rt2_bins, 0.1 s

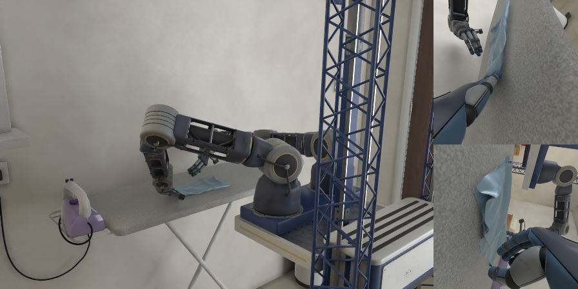R 810 27 919, 19 76 -63, -92 36 14, 20, tips 13 23 104, 18 55 105, 4 56 105, -10 56 103. L 678 245 862, 28 10 -96, -62 78 -10, 25, tips 47 -87 62, 23 -120 81, 4 -129 85, -15 -121 82. Camera -619 1012 1498, 76 -60 -25, -62 -79 0

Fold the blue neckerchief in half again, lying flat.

0 128 128 129 128 128 128 187 128 127 128 128 129 128 128 130 128 128 129 128 128 128 129 128 128 128 180 128 128 128 128 128 128 128 128 128 128 128 128
